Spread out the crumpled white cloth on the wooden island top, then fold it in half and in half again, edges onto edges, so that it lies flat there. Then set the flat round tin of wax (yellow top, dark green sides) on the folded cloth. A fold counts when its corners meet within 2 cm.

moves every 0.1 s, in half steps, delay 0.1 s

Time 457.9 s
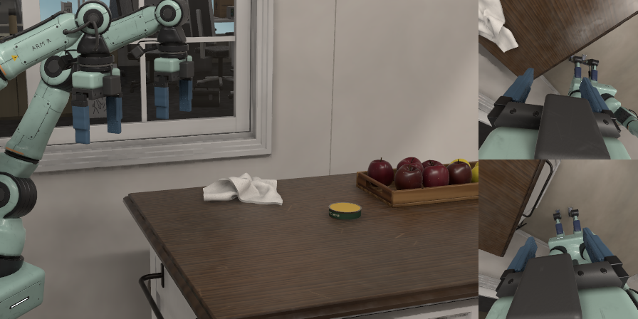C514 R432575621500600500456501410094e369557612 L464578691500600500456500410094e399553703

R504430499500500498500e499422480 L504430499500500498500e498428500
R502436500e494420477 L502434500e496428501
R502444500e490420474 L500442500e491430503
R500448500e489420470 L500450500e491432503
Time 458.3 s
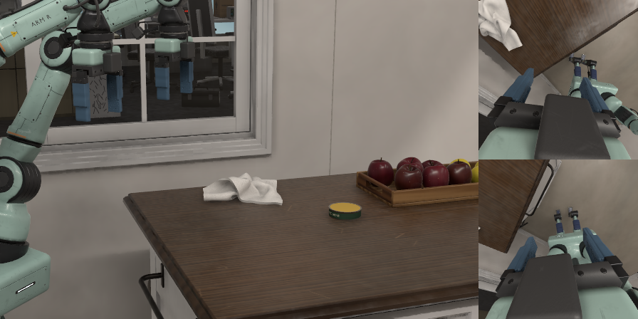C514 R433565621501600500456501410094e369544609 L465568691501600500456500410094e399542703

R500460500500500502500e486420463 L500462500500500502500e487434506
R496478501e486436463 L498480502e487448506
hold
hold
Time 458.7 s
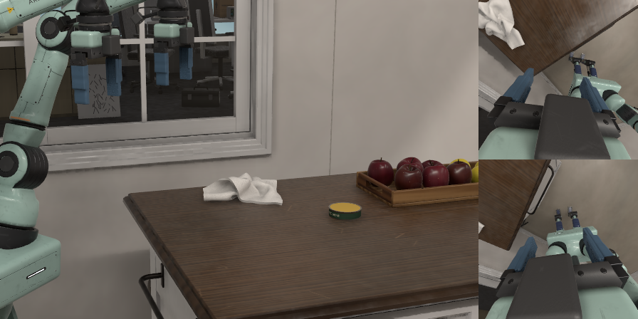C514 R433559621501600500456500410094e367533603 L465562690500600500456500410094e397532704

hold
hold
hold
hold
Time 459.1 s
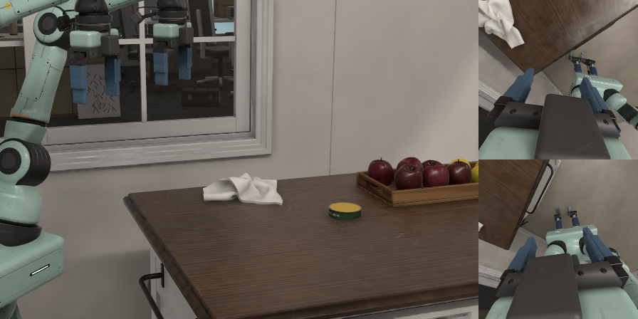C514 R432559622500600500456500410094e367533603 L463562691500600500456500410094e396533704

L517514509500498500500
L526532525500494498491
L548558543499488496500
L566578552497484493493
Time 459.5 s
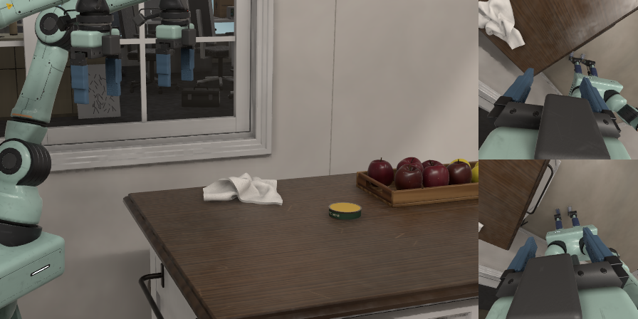C514 R432559621500600500456500410094e367533603 L466565693500600500457500410085e397533704

L587592561497480493500
L598600567497478491494
L603602572499478492500
L605604577500478490493
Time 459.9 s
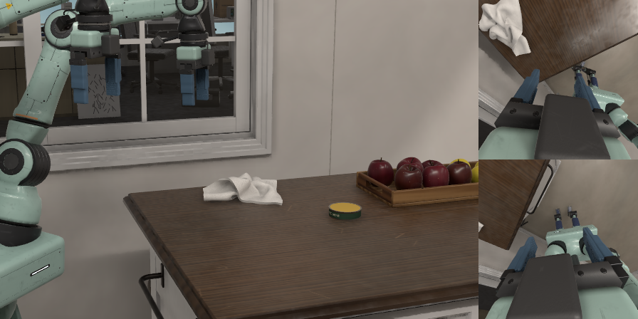C514 R432559621500600500456500410094e367533603 L480580703504600498468500405072e406536704

L605604575500478490500
L603604572498478489493
L604604568498478489500
L606604569498478489493
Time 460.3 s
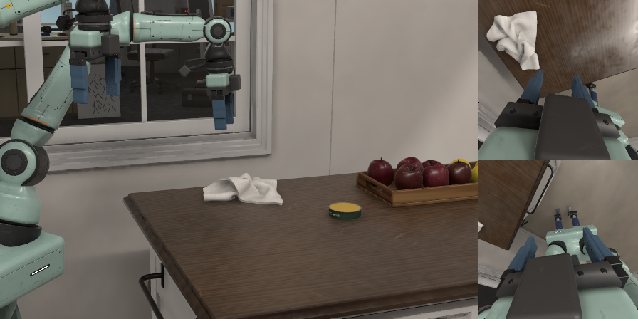C514 R432559621500600500456500410094e367533603 L497597715509600498480500402058e420544704

L607604573498478489500
L605604575499478492495
L596606569499480492500
L580610554499484492500
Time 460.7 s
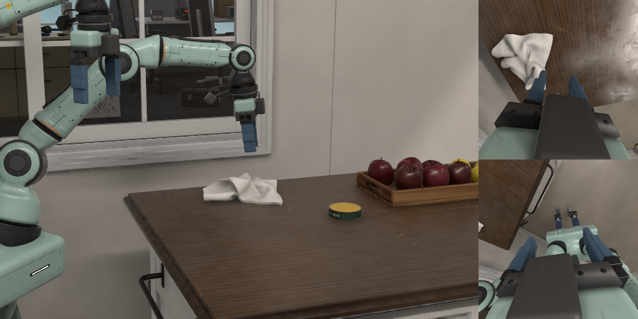C514 R432559621500600500456500410094e367533603 L514614728513599499492500400046e436560707

L559608536499488494500
L539602521
L523588510
R500500500 L511570504
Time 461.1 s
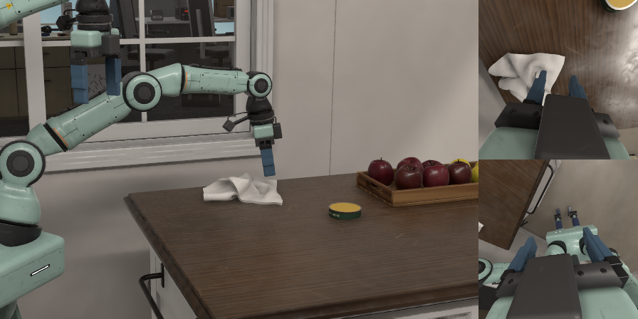C514 R432559622500600500456500410094e367533603 L524632734516599499499499400046e444573709

L504546503
L502522500
hold
hold
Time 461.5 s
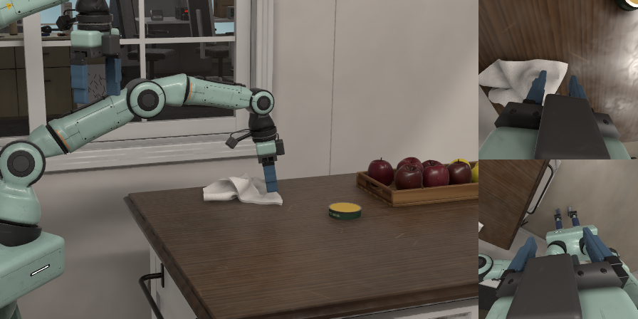C514 R432559622500600500456500410094e367533603 L524639734516599499499500400046e444574710

hold
L500506500
L498514500
L496526499500502500500
L496534499500504502500
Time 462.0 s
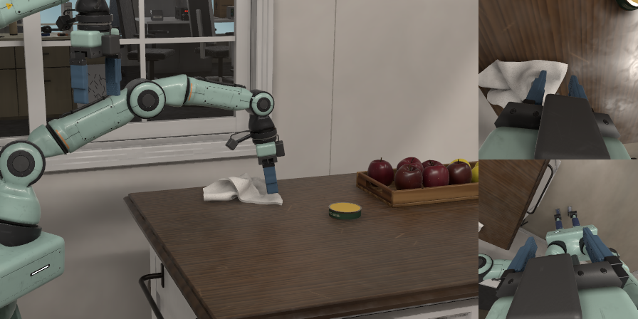C514 R432559622500600500456500410094e367533603 L524641734517599499499500400046e444574710

L496536499
L498532500
L498522498500502500500
L500514498
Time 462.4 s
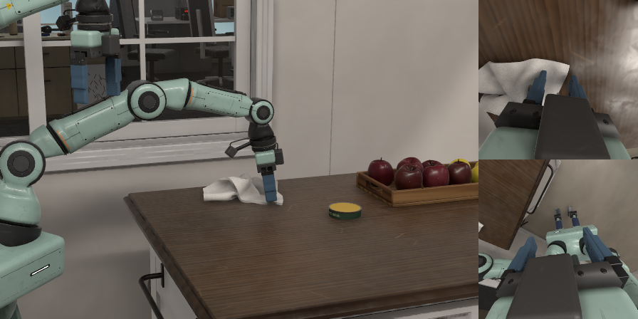C514 R432559622500600500456500410094e367533603 L524647734516599499497499400046e445576710

hold
hold
hold
L500502500500500500460
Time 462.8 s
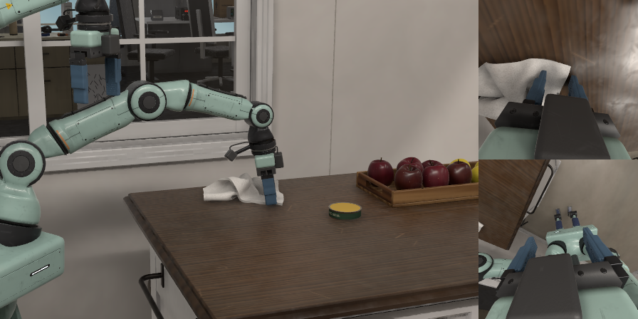C514 R432559622500600500456500410094e367533603 L524647734516599499496500400046e445576710

L500502500500500500460
L500502500500500500460
L500502500500500500495
hold
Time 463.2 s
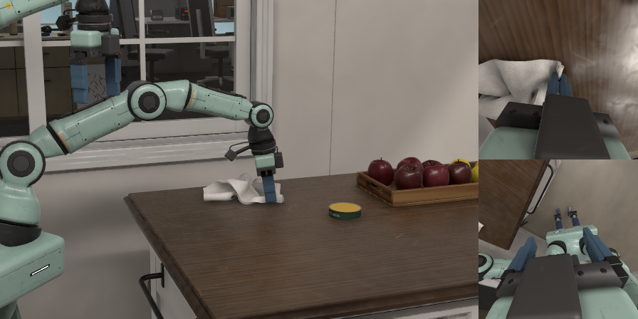C514 R432559622500600500456500410094e367533603 L524648734516599499496500400006e445576710

hold
hold
L500502500500500500490
hold
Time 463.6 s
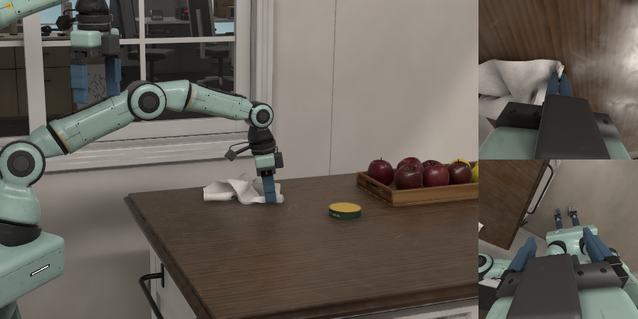C514 R432559622500600500456500410094e367533603 L524648734516599499496500400005e445576710

hold
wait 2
R503506505500496498490 L497484495
R507514507501492494460 L491462490500502500500
R513526516500484488464 L485428481500506500500
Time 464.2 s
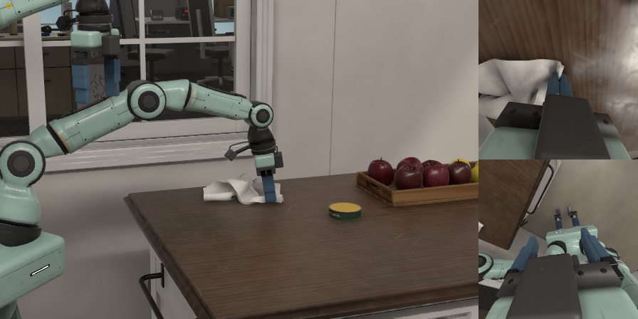C514 R433560622501600501457501410056e366533603 L523646734516599499496500400005e444574710

R518536523501478482500 L474402471502512502500
R524548537502470474500 L465388456504520503500
R529558545501464468500 L456384438504528503500
R531564554502458464500 L446384424504534503500
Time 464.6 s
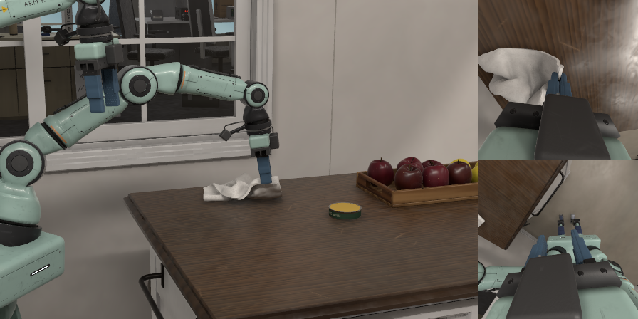C514 R437567627514599503472506404050e361531600 L519629727515599499487501401005e438562707

R533568556502456462500 L437384418505538505500
R533570558502454462500 L433382416505540505500
R533570558502456464500 L433380416505542505500
R533568556502456464500 L437376418506542503500
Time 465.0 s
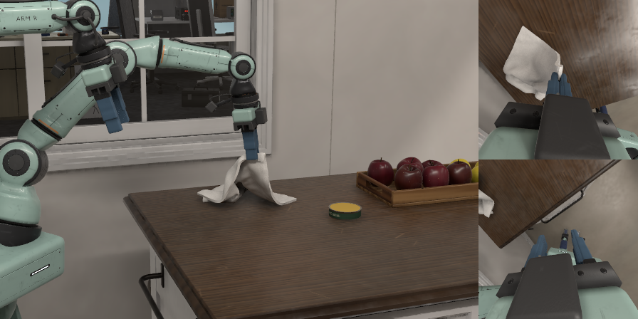C514 R442579637533594510499511401050e356530597 L508609713513599499465504406005e426548703

R531566554502458466500 L440374423506544503500
R530566552502460466500 L441372427506544503500
R527564553502460466500 L441372429505544505500
R529566556502460466500 L439374431505546505500
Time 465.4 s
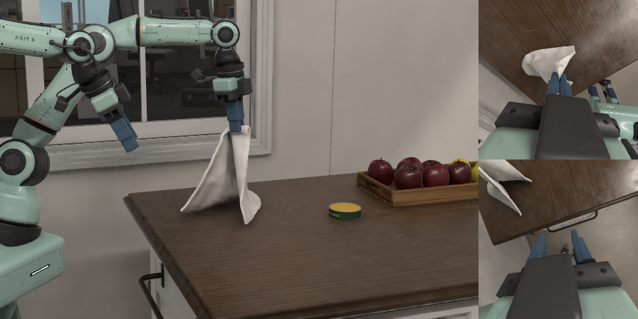C514 R447591647548585521527509404050e355530596 L497586699511599499441506420005e417541700

R531570558504460466500 L437380428505552505500
R532576562503462468500 L435388426506558503500
R532578564503464470500 L440400425506562503500
R527568557500470474500 L450418435506554503500
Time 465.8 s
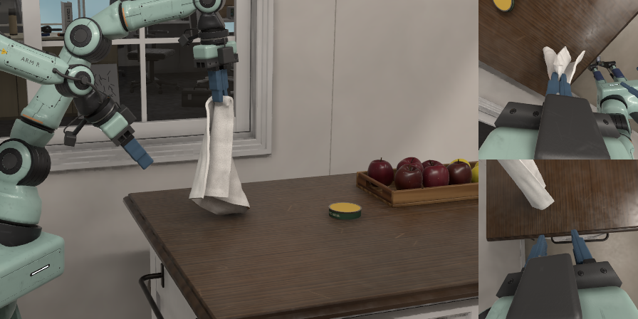C514 R451601656556576533546504411050e360531598 L488569688510600499421507439005e413538698

R521554544501476480500 L464440449504544503500
R514534527 L479464470502526502500
hold
R503506505500498498500
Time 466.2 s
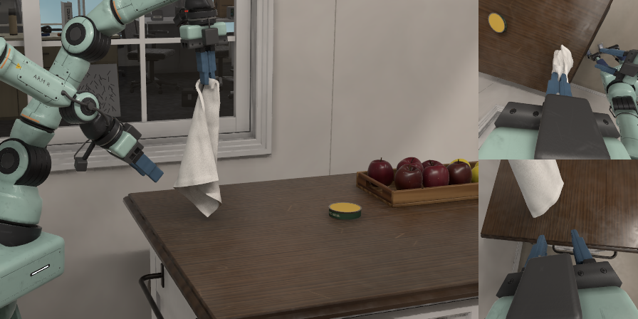C514 R454609662559571539555501417050e365532601 L483561682508600499411507456005e414538695

L500500500500502500500
L500500500
hold
hold
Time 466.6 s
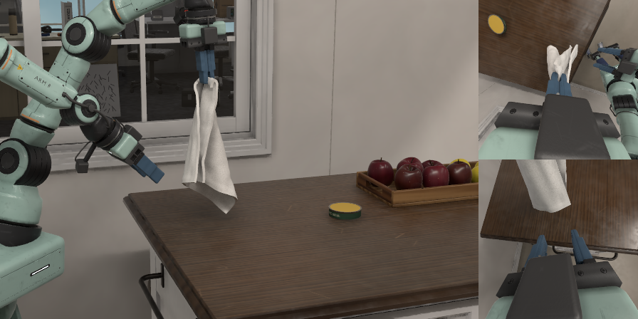C514 R454609662559571539555500417050e365532602 L483561682508600499410507456005e414538695

hold
hold
hold
hold
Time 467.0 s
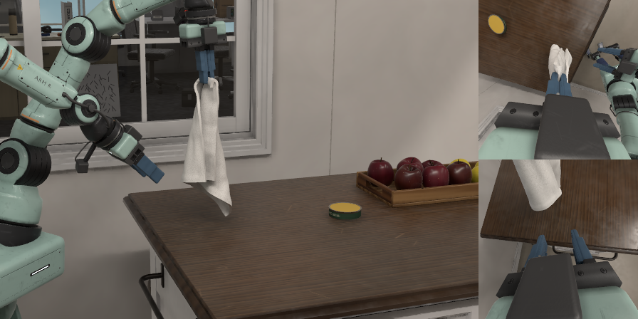C514 R454609662559571539555500417050e365532602 L483561682508600499410507456005e414538695

hold
hold
hold
hold
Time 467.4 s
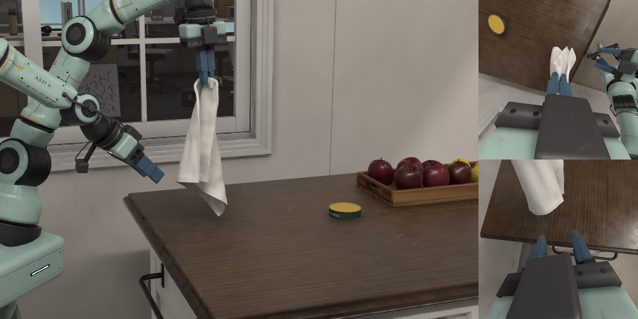C514 R454609662559571539555500417050e365532602 L483561682508600499410507456005e414538695

hold
hold
hold
hold
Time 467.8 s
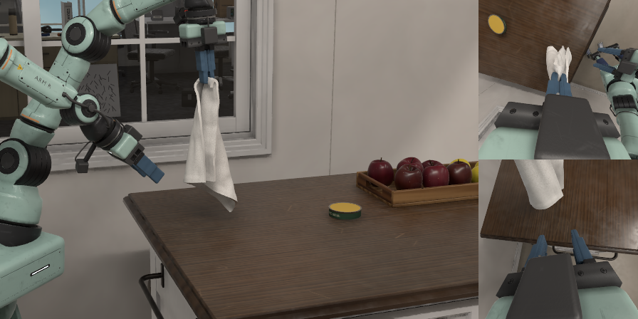C514 R454609662559571539555500417050e365532602 L483561682508600499410507456005e414538695

hold
hold
hold
hold
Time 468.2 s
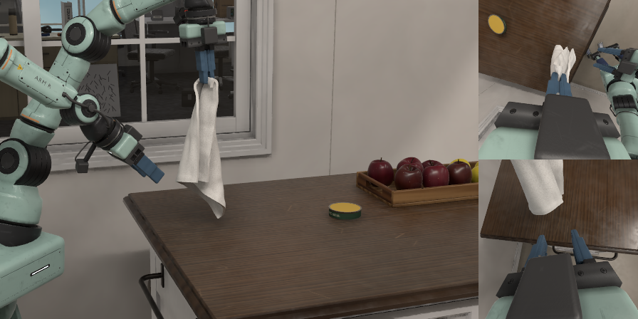C514 R454609662559571539555500417050e365532602 L483561682508600499410507456005e414538695

hold
hold
hold
hold
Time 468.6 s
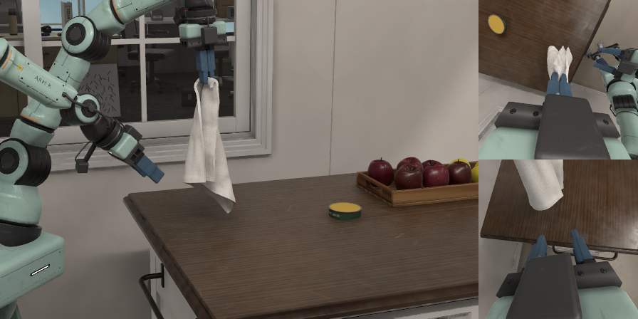C514 R454609662559571539555500417050e365532602 L483561682508600499410507456005e414538695

hold
hold
hold
hold
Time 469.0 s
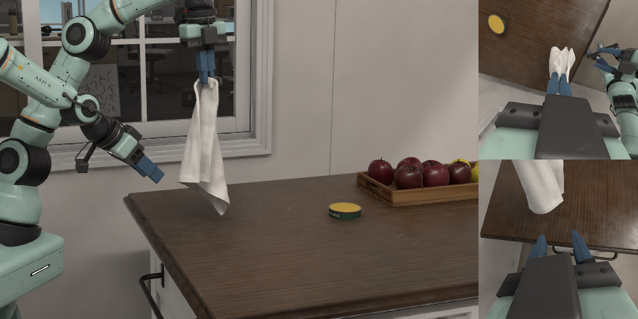C514 R454609662559571539555500417050e365532602 L483561682508600499410507456005e414538695

hold
hold
hold
hold
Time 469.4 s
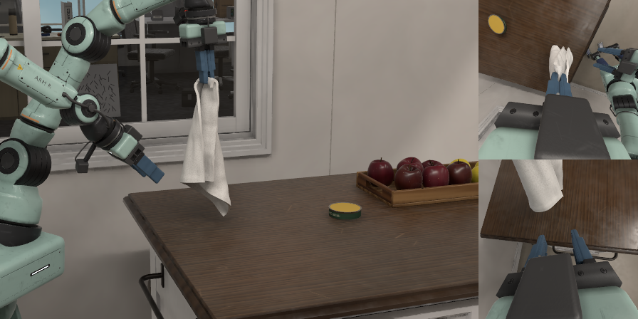C514 R454609662559571539555500417050e365532602 L483561682508600499410507456005e414538695

hold
hold
hold
hold
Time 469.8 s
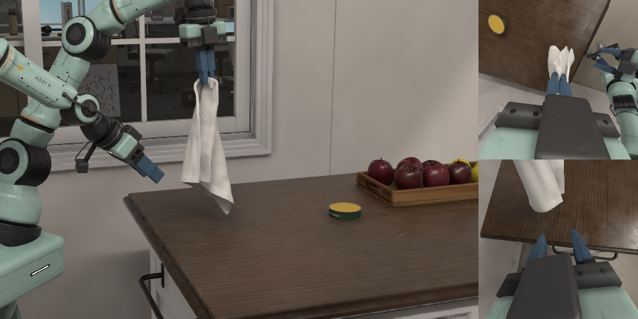C514 R454609662559571539555500417050e365532602 L483561682508600499410507456005e414538695

hold
hold
hold
hold
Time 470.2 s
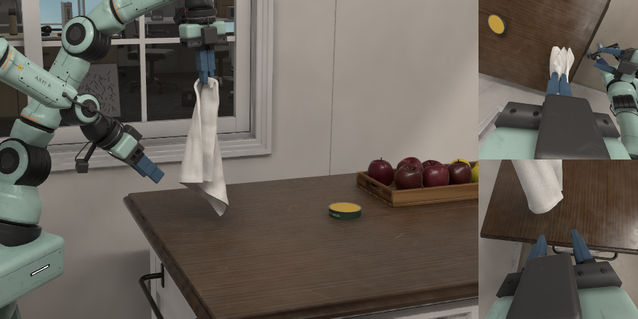C514 R454609662559571539555500417050e365532602 L483561682508600499410507456005e414538695

hold
hold
hold
hold
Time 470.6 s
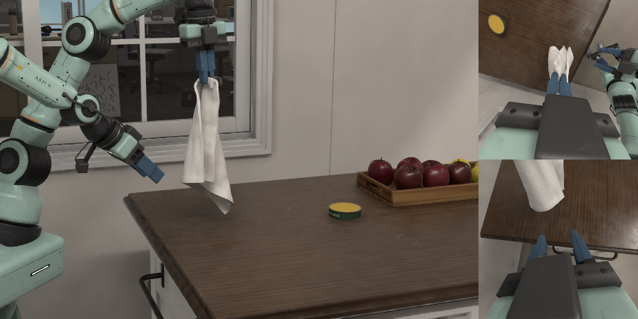C514 R454609662559571539555500417050e365532602 L483561682508600499410507456005e414538695

hold
hold
hold
hold
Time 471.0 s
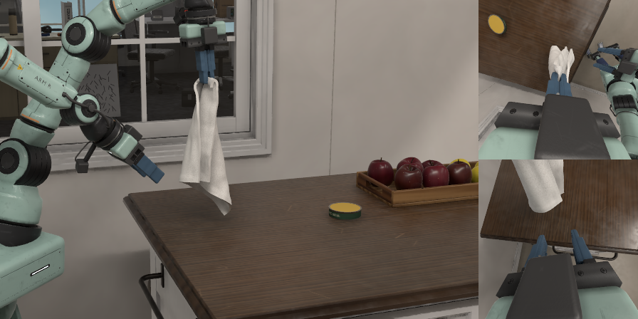C514 R454609662559571539555500417050e365532602 L483561682508600499410507456005e414538695

hold
hold
hold
hold
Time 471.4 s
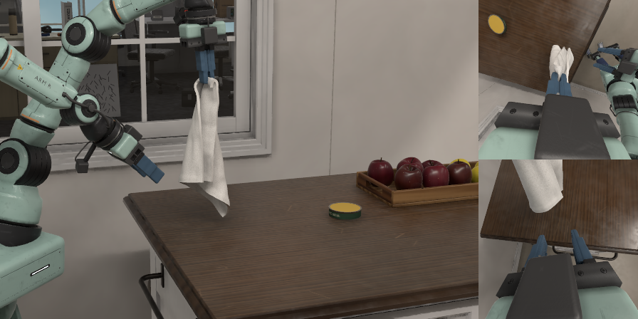C514 R454609662559571539555500417050e365532602 L483561682508600499410507456005e414538695

hold
hold
hold
hold
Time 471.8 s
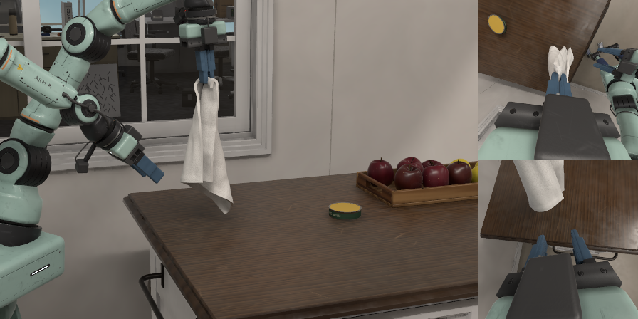C514 R454609662559571539555500417050e365532602 L483561682508600499410507456005e414538695

hold
hold
hold
hold
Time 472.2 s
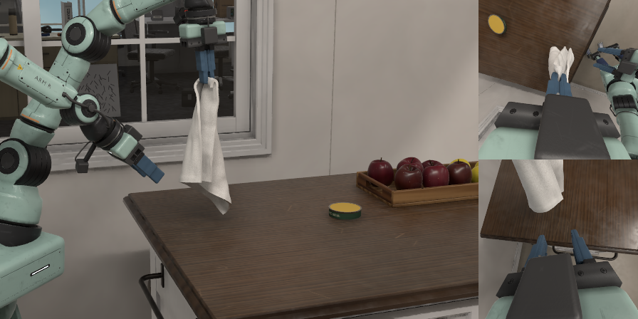C514 R454609662559571539555500417050e365532602 L483561682508600499410507456005e414538695

hold
hold
hold
hold
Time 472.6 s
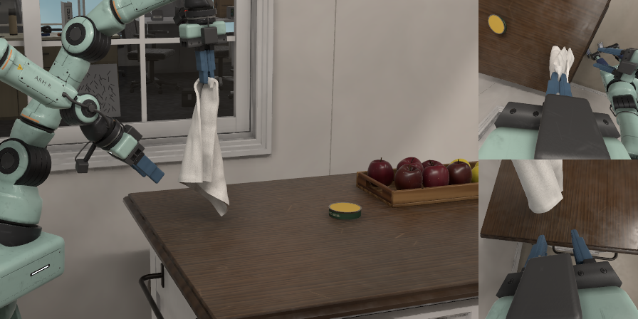C514 R454609662559571539555500417050e365532602 L483561682508600499410507456005e414538695

hold
hold
hold
hold
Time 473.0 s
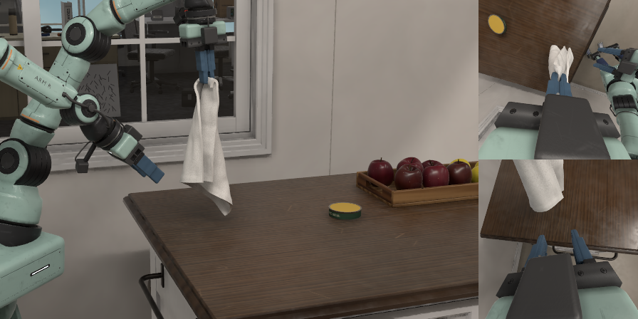C514 R454609662559571539555500417050e365532602 L483561682508600499410507456005e414538695

hold
hold
hold
hold
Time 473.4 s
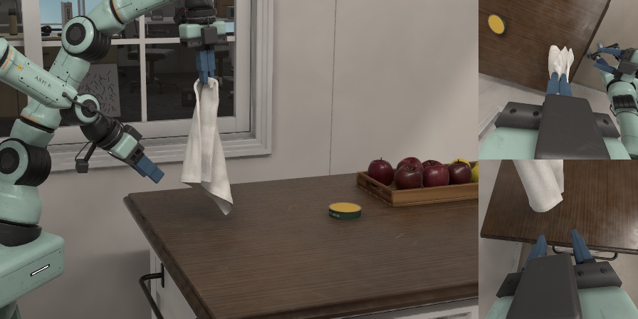C514 R454609662559571539555500417050e365532602 L483561682508600499410507456005e414538695

hold
hold
hold
hold
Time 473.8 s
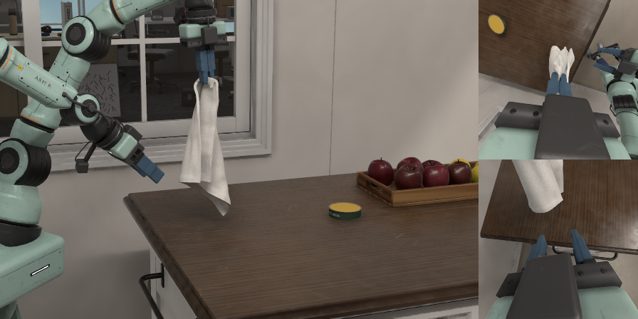C514 R454609662559571539555500417050e365532602 L483561682508600499410507456005e414538695

hold
hold
hold
hold
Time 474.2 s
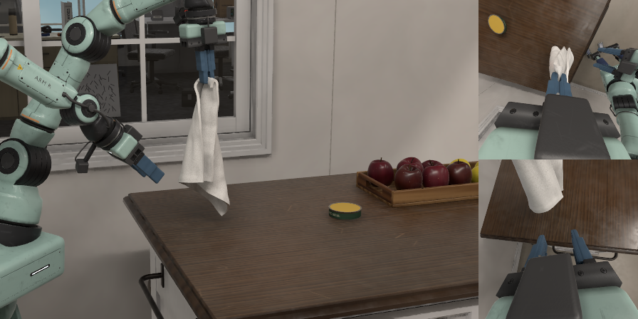C514 R454609662559571539555500417050e365532602 L483561682508600499410507456005e414538695

hold
hold
hold
hold
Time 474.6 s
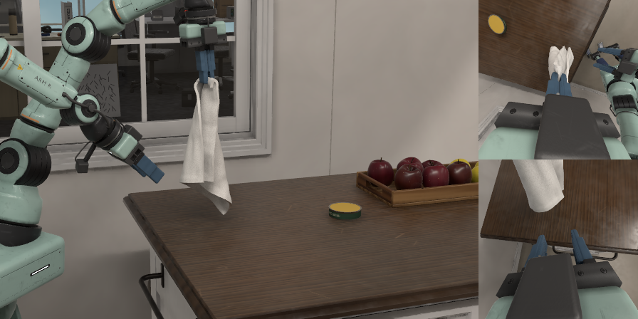C514 R454609662559571539555500417050e365532602 L483561682508600499410507456005e414538695

hold
hold
hold
hold
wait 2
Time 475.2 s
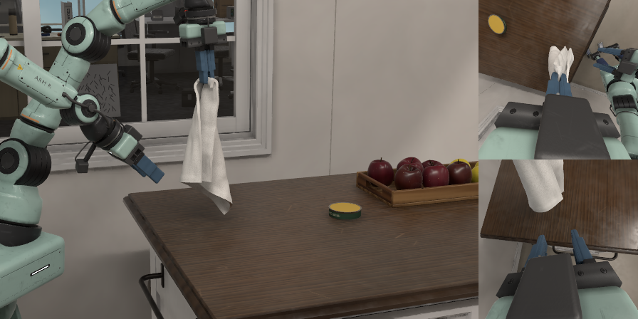C514 R454609662559571539555500417050e365532602 L483561682508600499410507456005e414538695

hold
hold
hold
hold
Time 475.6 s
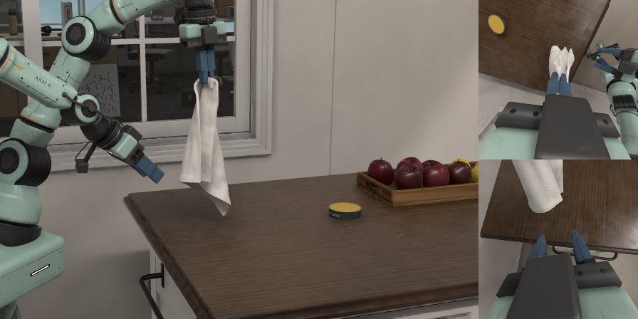C514 R454609662559571539555500417050e365532602 L483561682508600499410507456005e414538695

hold
hold
hold
hold
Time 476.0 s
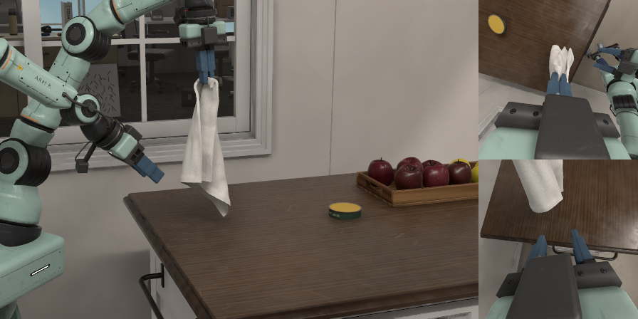C514 R454609662559571539555500417050e365532602 L483561682508600499410507456005e414538695

hold
hold
hold
hold
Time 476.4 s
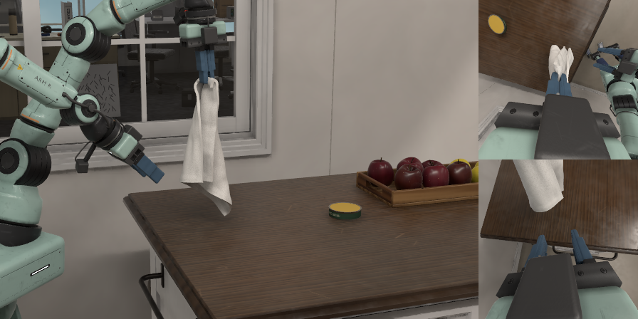C514 R454609662559571539555500417050e365532602 L483561682508600499410507456005e414538695

hold
hold
hold
hold
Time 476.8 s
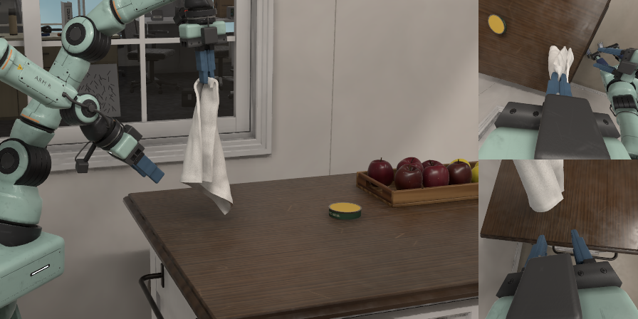C514 R454609662559571539555500417050e365532602 L483561682508600499410507456005e414538695

hold
hold
hold
hold
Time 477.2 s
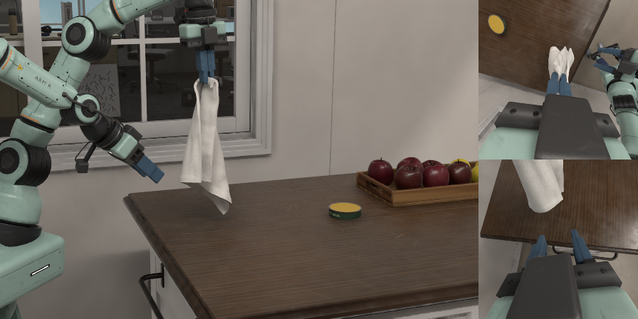C514 R454609662559571539555500417050e365532602 L483561682508600499410507456005e414538695

hold
hold
hold
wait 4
R500500500500498500503 L500500498502512500500
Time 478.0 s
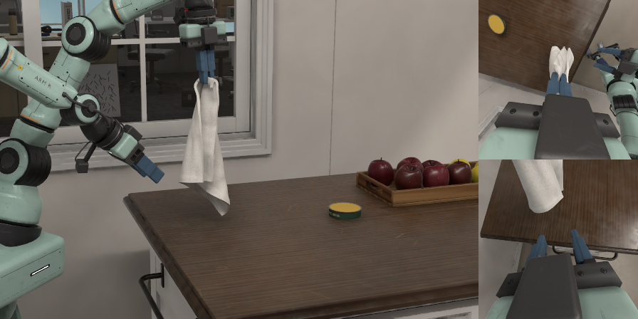C514 R454609662559571539555500417050e365532602 L483561682508600499410507456005e414538695

R502500500500496498494 L503498494502524498500
R504500503502492498500 L504498490504542499500
R505502505502488498495 L506498489506554499500
R507502507503486496500 L504500487509568497500
